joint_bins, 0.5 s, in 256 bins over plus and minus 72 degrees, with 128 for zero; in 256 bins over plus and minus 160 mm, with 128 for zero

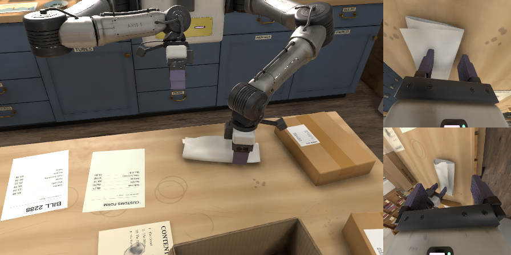R joints 96 30 -90 133 68 -98 17, 421 -78 1021, 50 -5 -87, -86 9 -50, 94. L joints 96 17 -112 77 101 -72 -49, 593 68 891, -2 0 -100, 96 -28 -2, 53. Torso joints 280. Base. Camera 1201 -194 1503, -76 16 -63, 19 98 1

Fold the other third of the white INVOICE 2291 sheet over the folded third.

128 128 128 128 128 128 128 255 125 128 127 127 126 130 128 143 128 128 128 128
